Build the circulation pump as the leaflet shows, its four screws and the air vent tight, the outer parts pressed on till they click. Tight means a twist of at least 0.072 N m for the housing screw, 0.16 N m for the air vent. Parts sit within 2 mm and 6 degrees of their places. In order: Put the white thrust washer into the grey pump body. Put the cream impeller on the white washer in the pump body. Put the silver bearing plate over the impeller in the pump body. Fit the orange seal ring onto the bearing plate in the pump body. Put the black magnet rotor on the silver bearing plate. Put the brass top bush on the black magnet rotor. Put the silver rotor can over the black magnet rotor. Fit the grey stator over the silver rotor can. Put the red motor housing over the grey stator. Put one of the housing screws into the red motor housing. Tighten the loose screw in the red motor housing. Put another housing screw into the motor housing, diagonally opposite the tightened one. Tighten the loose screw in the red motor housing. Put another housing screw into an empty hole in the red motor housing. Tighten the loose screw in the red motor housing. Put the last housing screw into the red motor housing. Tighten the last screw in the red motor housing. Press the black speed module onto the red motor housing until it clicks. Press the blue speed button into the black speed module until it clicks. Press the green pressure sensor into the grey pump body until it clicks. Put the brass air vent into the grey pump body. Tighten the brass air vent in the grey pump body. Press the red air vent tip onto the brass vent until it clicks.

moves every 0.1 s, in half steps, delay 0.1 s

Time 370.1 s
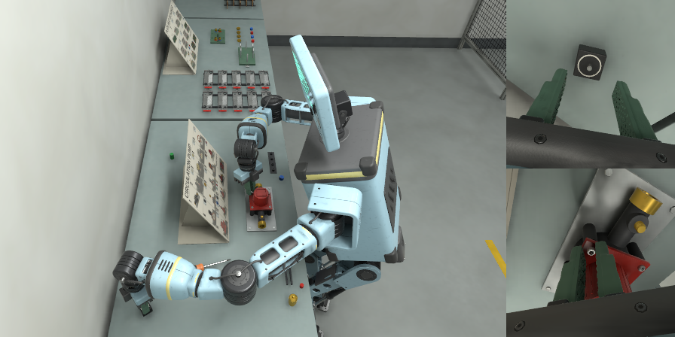C544 R510792518514598489564500577013e530744597 L426793400500600500562500421050e502735387

R500500500485392513500
R500500500485390513500e498492501
R500500500485390513500
R500500500486392512500
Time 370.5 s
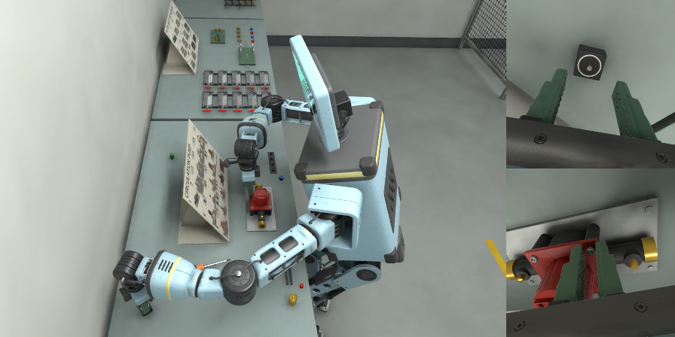C544 R510792518513598488485513598013e529743597 L426793400500600500562500421050e502735387

R500500500486392512500
R500500500485390513500
R500500500485390513500
R500500500485390513500
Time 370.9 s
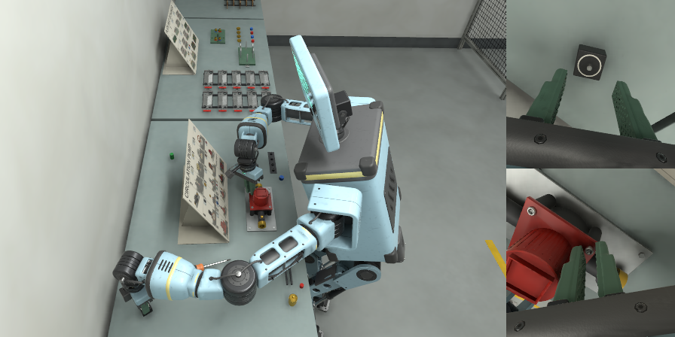C544 R510792518513598489417517553013e529743597 L426793400500600500562500421050e502735387

R500500500486390512500
R500500500486392512500
R500500500484392512500
R500500500484390512500
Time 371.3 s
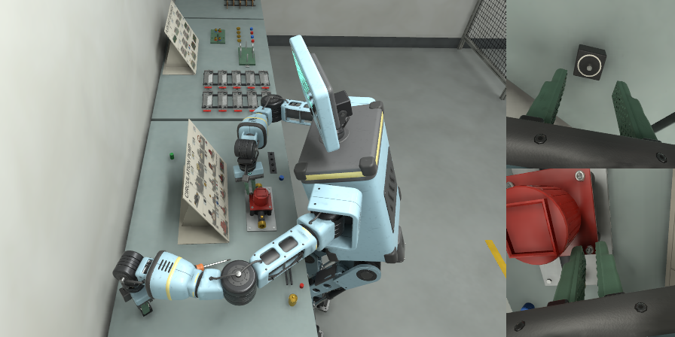C544 R510792518513599489405510472013e529743597 L426793400500600500562500421050e502735387

R500500500486390512500e498494501
R500500500486390512500
R502500499485392513500
R503500497486400512500
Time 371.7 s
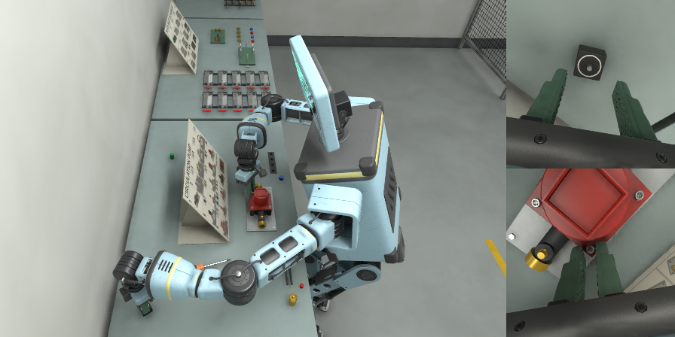C544 R510792518514598489457496410013e529743597 L426793400500600500562500421050e502736387

R503500497492436507500
R502500499497478503500
hold
hold
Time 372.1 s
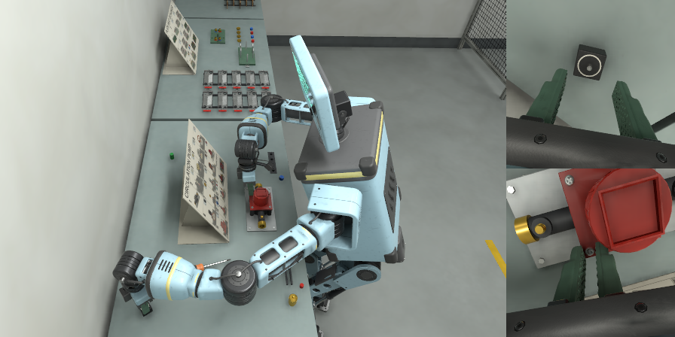C544 R511792518513598489505488401013e529743597 L426793400500600500562500421050e502736387

R500506500503500503500
R500512500504500505487
R499508498504500505500
hold
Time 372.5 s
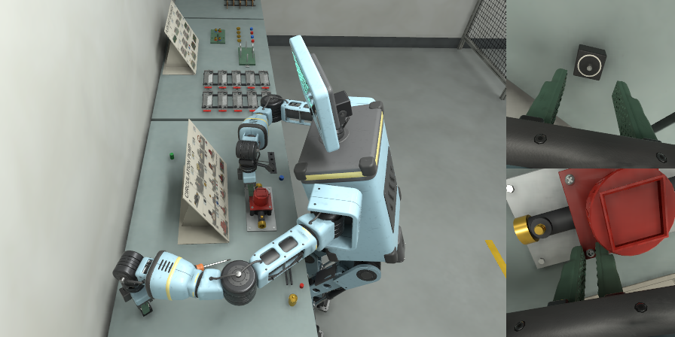C544 R511793518511599490505490401013e529743597 L426793400500600500562500421050e502736387

hold
R500500500502508499500
R500502500505546496500
R500502500509588492500
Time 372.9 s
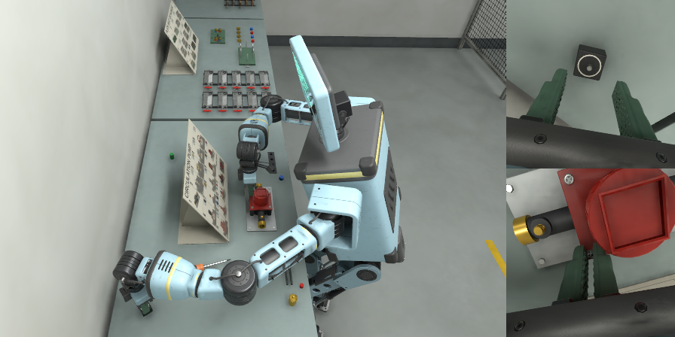C544 R511793518511599491503491400007e529743596 L426793400500600500562500421050e502736387

R500502500511608491500
R500502500512610490500
R500500500512610490500e500498500
R500500500512610490500
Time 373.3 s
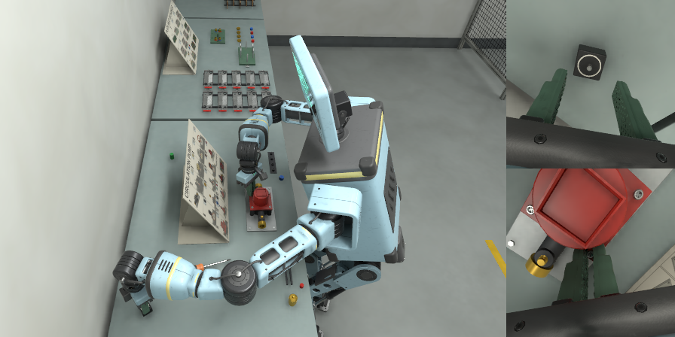C544 R511793518510599491434500425008e529744597 L426793400500600500562500421050e502736387

R499500498512610490500
R499500498512610490500
R499500498512610490500
R499500498511610491500
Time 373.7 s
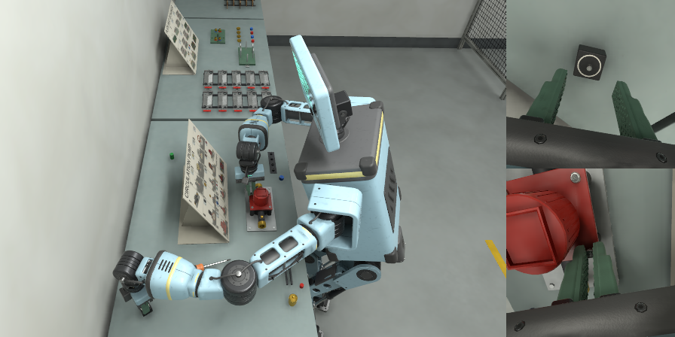C544 R511793518511599491401511499007e529744596 L426793400500600500562500421050e502736387

R499500498511610491500
R499500498512610490500
R499500498512610490500
R497500500511610491500
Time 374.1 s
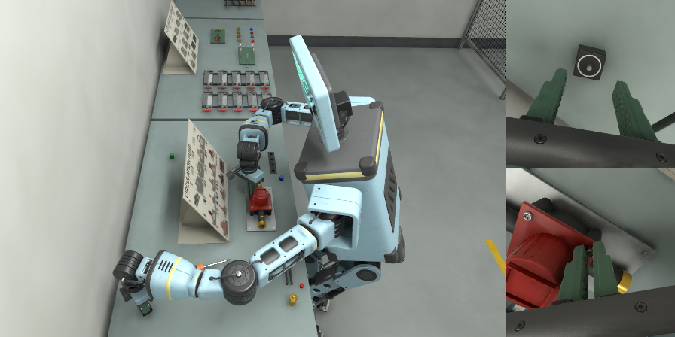C544 R511793518511599491434514574007e529746596 L426793400500600500562500421050e502736387

R497500500511610491500
R497500500512610490500
R497500500512610490500
R497500500513610491500e500500500
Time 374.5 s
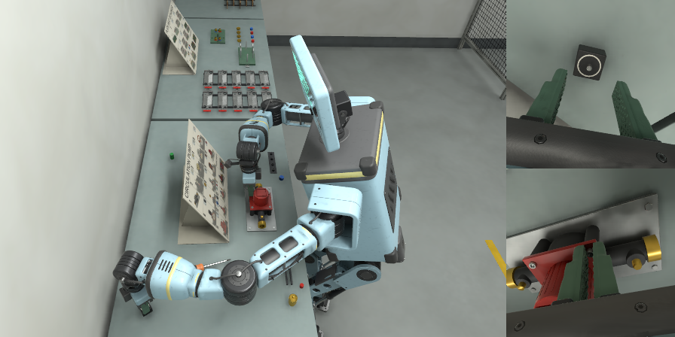C544 R511793518511599491512508599007e530748596 L426793400500600500562500421050e502735387

R498500501513610491500
R498500501513612491500
R498500501512610490500
R498500501511602491500
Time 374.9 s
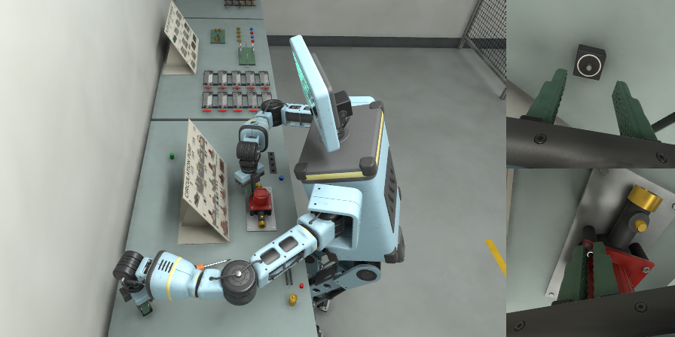C544 R511793518510599491582497557008e530748596 L426793400500600500562500421050e502735387

R498500501508564493500
R500500500503522497510
R500494500499504496505
R498490501495492494500
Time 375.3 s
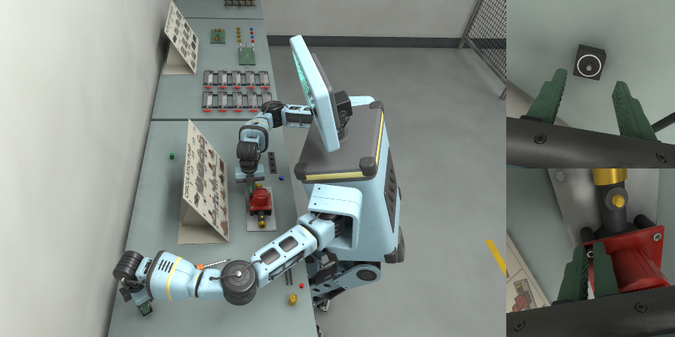C544 R511793518510599491599491511007e530750596 L426793400500600500562500421050e502735387

R497492503490452501500
R497498503487412509500
R498500501486394512500
R500500500486392512500
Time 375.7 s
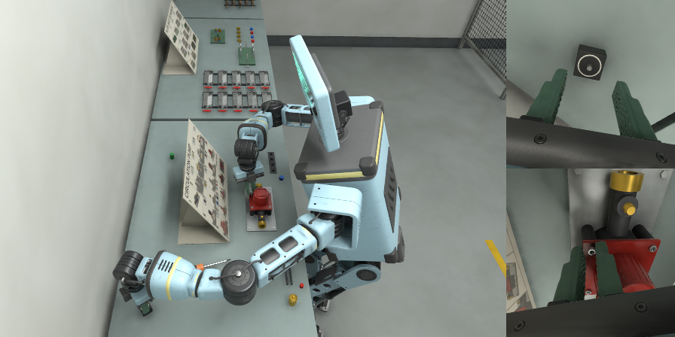C544 R510792518513598488589493544013e531749596 L426793400500600500562500421050e502735387

R500500500485390513500
R500500500485390513500
R500500500485390513500
R500500500486392512500
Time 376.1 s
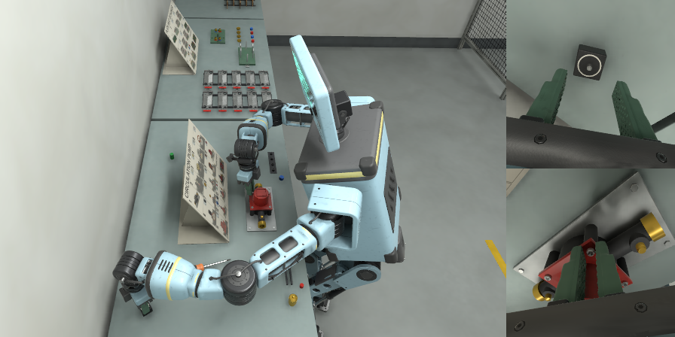C544 R510792518513598489527508596013e530748597 L426793400500600500562500421050e502735387

R500500500486392512500
R500500500485390513500
R500500500485390513500
R500500500485390513500
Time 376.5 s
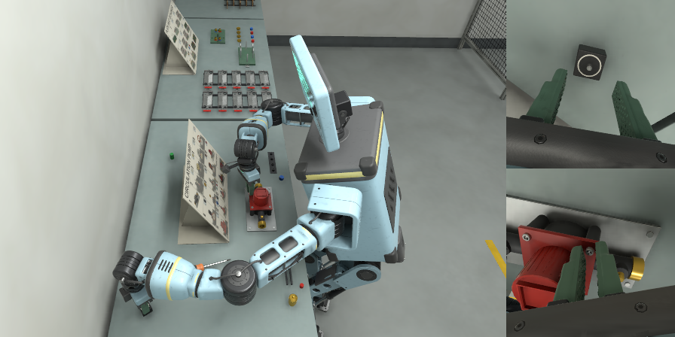C544 R510792518513598489446517583013e530748597 L426793400500600500562500421050e502735387

R500500500486390512500
R500500500486392512500e498490501
R500500500484392512500
R500500500484390512500
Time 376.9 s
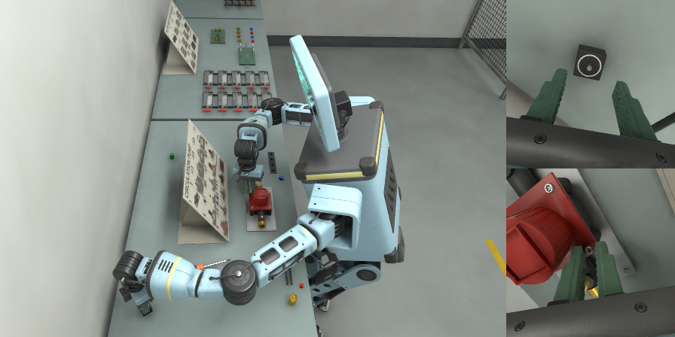C544 R510792518513599489402515514013e530746597 L426793400500600500562500421050e502735387

R500500500486390512500
R500500500486390512500
R500500500485390513500
R500500500485392513500
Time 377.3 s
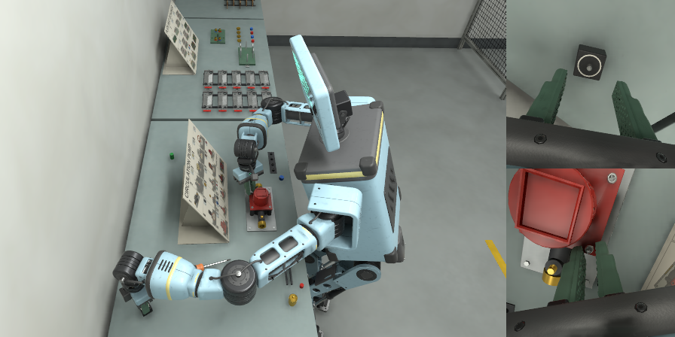C544 R510792518513598489424503435013e530746597 L426793400500600500562500421050e502735387

R502500499486392512500
R503500497486398512500
R503500497491436508500
hold
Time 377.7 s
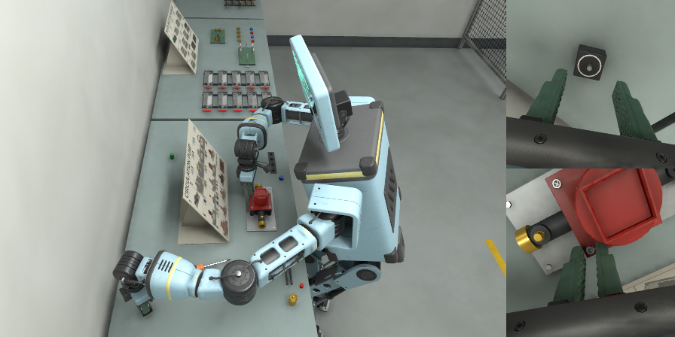C544 R510792518513599489495489401013e530745597 L426793400500600500562500421050e502735387

hold
hold
R500506500504500502500
R500510500505500506487
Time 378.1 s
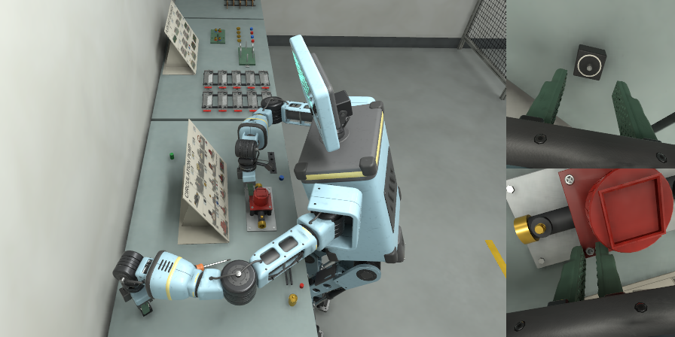C544 R511792518513599489504488401013e530745597 L426793400500600500562500421050e502735387

R500506500504500505500
R500502500
hold
R500502500500508500500
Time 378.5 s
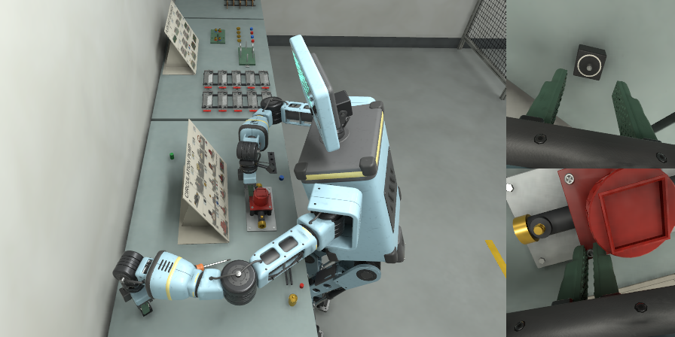C544 R511793518510599491505491401007e529745596 L426793400500600500562500421050e502735387

R500502500505546496500
R500502500509588492500
R500502500511606491500
R500502500511610491500
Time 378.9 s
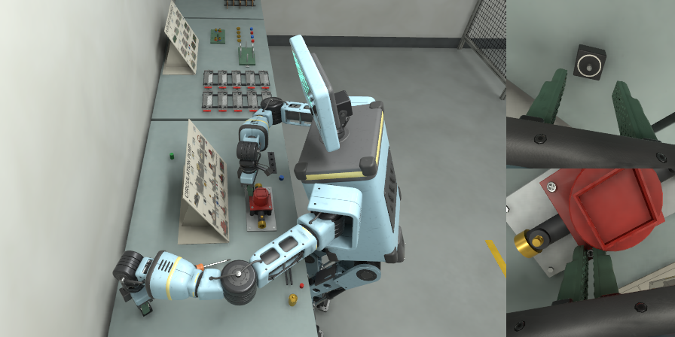C544 R511793518510599491471495405008e530746596 L426793400500600500562500421050e502735387

R500502500512612490500
R500502500512610490500e499500498
R500500500512610490500
R500500500511610491500
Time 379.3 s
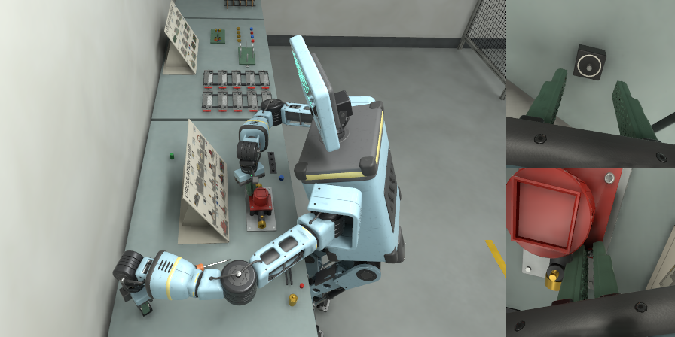C544 R511793518510599491409506458008e530747596 L426793400500600500562500421050e502735387

R499500498511610491500
R499500498512610490500
R499500498512610490500
R499500498511610491500
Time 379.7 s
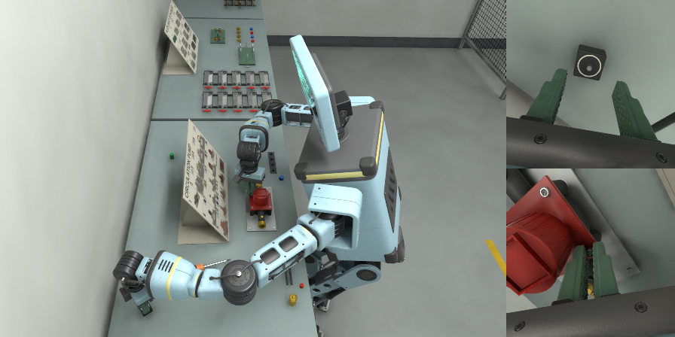C544 R511793518510599491409513540007e530748596 L426792400500600500562500421050e502735387

R499500498511610491500
R497500500511612491500
R497500500511610491500
R497500500511610491500
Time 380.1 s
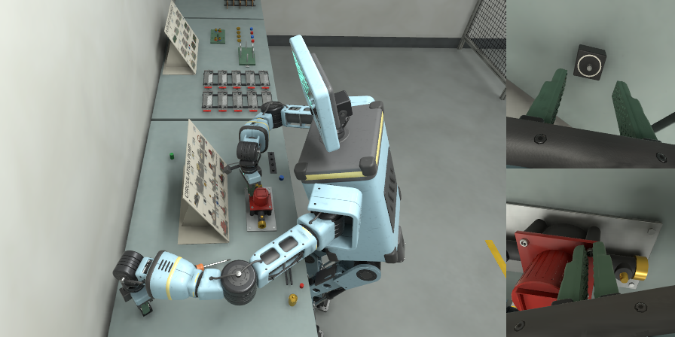C544 R511793518510599491471511595007e530750595 L426793400500600500562500421050e502735387

R498500501511610491500
R498502501512610492500
R498502501513610491500
R498500501512610490500
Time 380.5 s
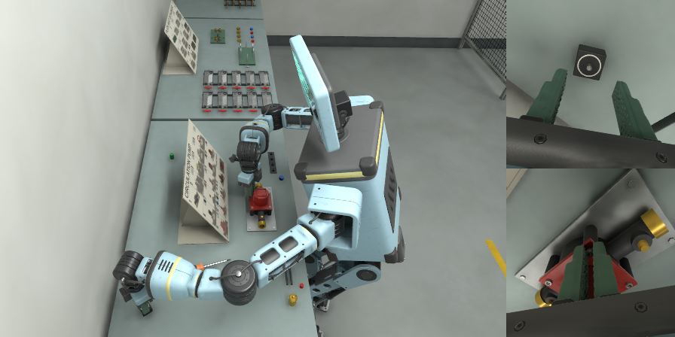C544 R511793518510599491552503585008e531753595 L426793400500600500562500421050e502735387

R498500501512610490500
R498500501511604491500
R498500501508564493500
R498500501502522496510
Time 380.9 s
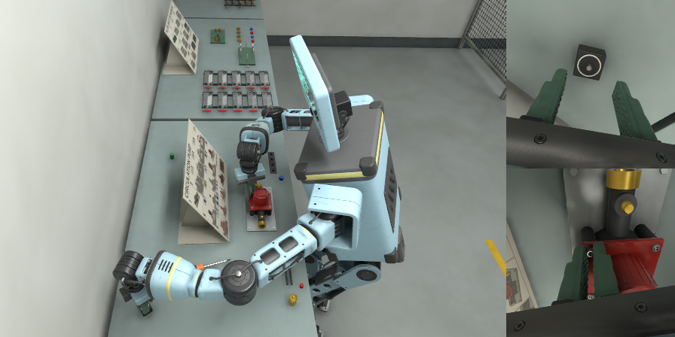C544 R511793518510599491598492521008e531756594 L426793400500600500562500421050e502735387

R498496501499504496505
R500490500495492494500
R500492500490452501500e495470512
R497498503487412509500e495462515
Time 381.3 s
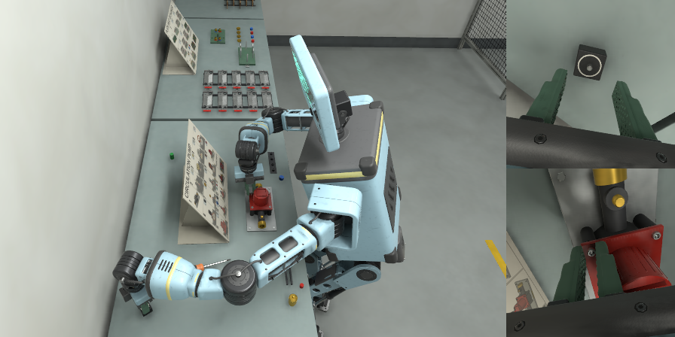C544 R510792518513599490599489513013e532756594 L425793400500600500562500421050e502735387

R497500503485394510500
R500500500485390510500
R500500500485390513500
R500500500485392513500
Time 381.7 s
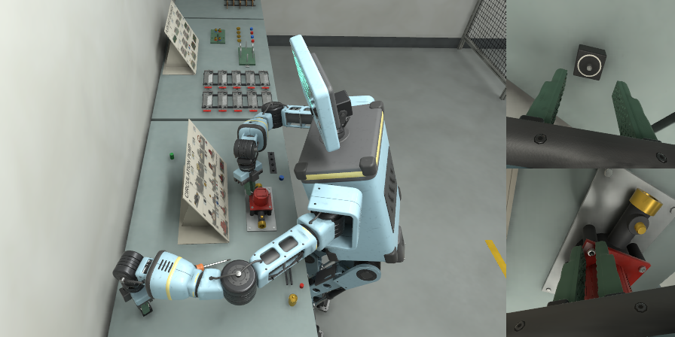C544 R510792518514598489564500577013e531751596 L426793400500600500562500421050e502735387

R500500500485392513500
R500500500485390513500
R500500500485390513500
R500500500486390512500
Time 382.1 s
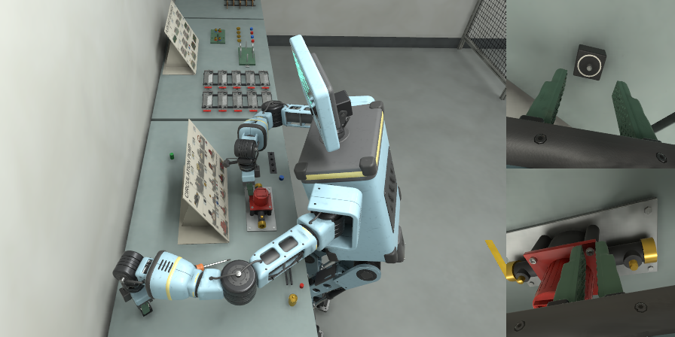C544 R510792518513598489486513598013e531750596 L426793400500600500562500421050e502735387

R500500500486390512500
R500498500485392513500
R500500500484390512500
R500500500486390512500
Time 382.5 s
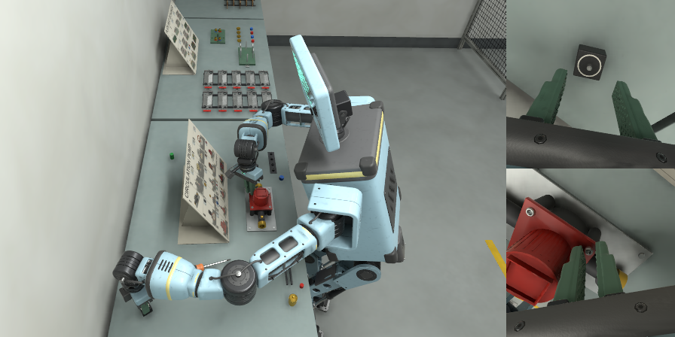C544 R510792518513599489417517553013e530748596 L426793400500600500562500421050e502735387

R500500500485392513500
R500500500485390513500
R500500500486390512500
R500500500486390512500
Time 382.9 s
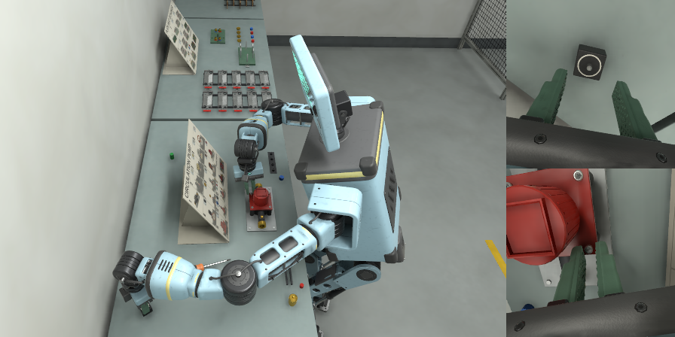C544 R510792518513599489404509472013e530748597 L426793400500600500562500421050e502735387

R500500500485392510500
R500500500484392512500
R502500499485390513500
R503500497486398512500
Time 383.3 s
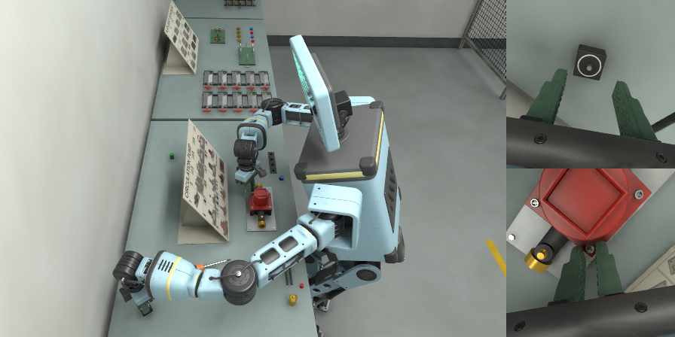C544 R510792518514598488456495410013e530747597 L426793400500600500562500421050e502735387

R503500497492436507500
R502500499497478503500
hold
hold
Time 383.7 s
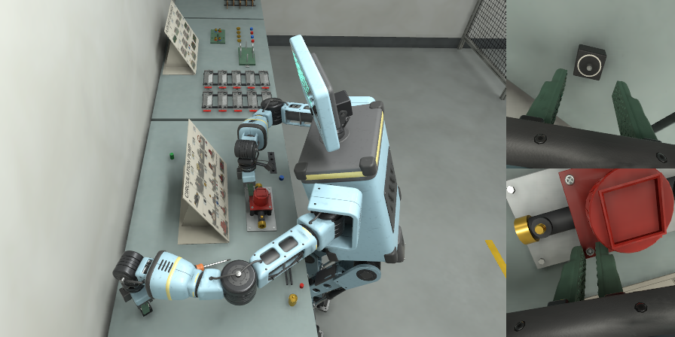C544 R511792518513598489505488401013e530747597 L426793400500600500562500421050e502735387

R500506500504502505500
R500510500508500509487
hold
hold
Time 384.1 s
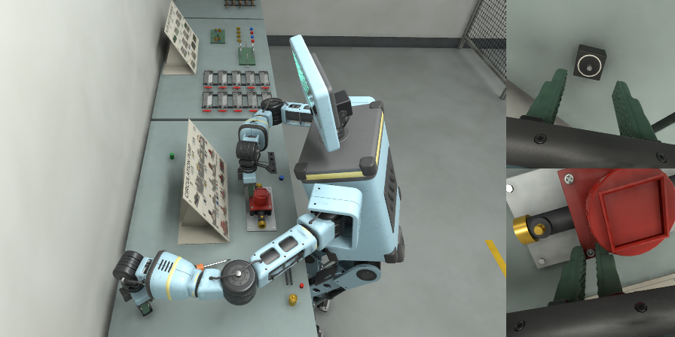C544 R511793518510599491505491401008e530746596 L426793400500600500562500421050e502735387

hold
R500502500502508499500
R500502500505548496500
R500502500508590493500
